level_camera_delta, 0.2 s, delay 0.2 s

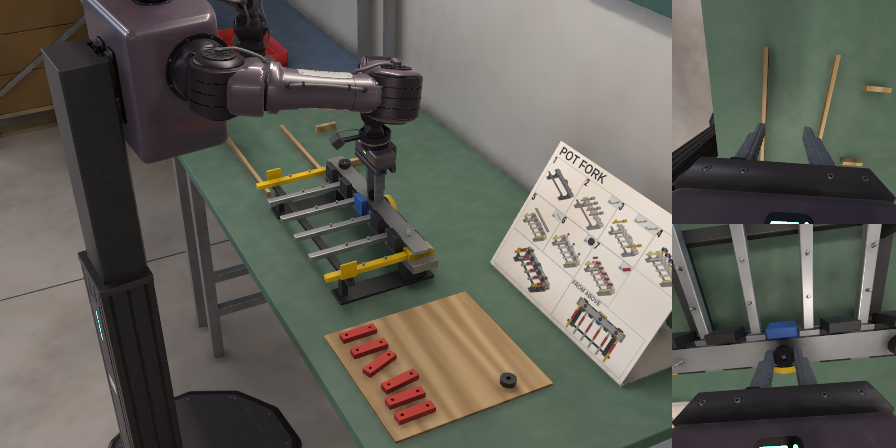R 62 978 1616, 0 100 0, -40 0 92, 27. L -230 936 1994, 0 100 0, 91 0 41, 54. Base. Camera 1084, -1 55 84, 100 3 0

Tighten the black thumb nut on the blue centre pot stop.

R500500500500502500515 L500500500500500500500 B500500500
